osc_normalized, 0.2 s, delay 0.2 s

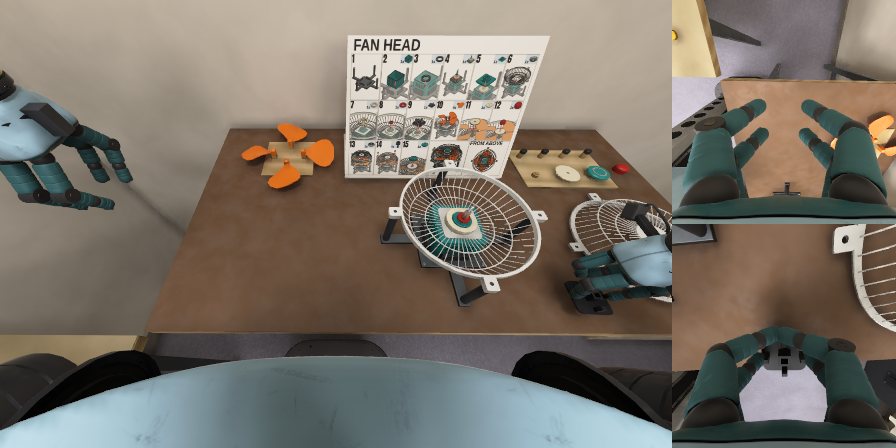R 246 -453 54, 1 0 -100, -7 -100 0, 0, tips 18 -10 124, 19 0 121, -19 30 131, -19 -30 131. L 344 348 196, 0 0 -100, 100 0 0, 36, tips 18 26 131, 19 -26 131, -19 -26 131, -19 26 131. Base. Head 0 57. Camera 121 0 446, 54 0 -84, 0 -100 0

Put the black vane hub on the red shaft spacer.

[-0.010, 0.112, 0.180, 0.000, 0.000, 0.000, 1.00, 0.000, 0.000, 0.000, 0.000, 0.000, 0.000, 0.000, 0.000, 0.000, 0.000, 0.000, 0.000, 0.000, 0.000, 0.000, 0.000, 0.000, 0.000, 0.36, 0.000, 0.000, 0.000, 0.000, 0.000, 0.000, 0.000, 0.000, 0.000, 0.000, 0.000, 0.000, 0.000, 0.000, 0.000, 0.000, 0.000]
